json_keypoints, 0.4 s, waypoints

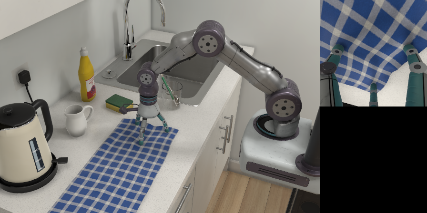R 473 88 14, 1 0 -100, 5 -100 0, 119, tips 0 -66 124, 57 33 124, -58 33 124. Camera 38 1003 781, 33 -77 -55, -92 -40 1
{"arm": {"points": [472.0, 88.2, 133.5, 469.0, 157.5, 13.5, 476.4, 18.9, 13.6], "thumb": [0.0, -65.8, 124.2], "index": [57.0, 32.9, 124.4], "middle": [-57.8, 33.4, 124.1]}}

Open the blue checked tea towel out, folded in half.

{"arm": {"points": [468.8, 86.4, 129.0, 466.1, 156.3, 9.2, 473.5, 17.2, 8.9], "thumb": [0.0, -70.1, 122.4], "index": [63.5, 36.8, 122.3], "middle": [-64.3, 37.2, 122.0]}}
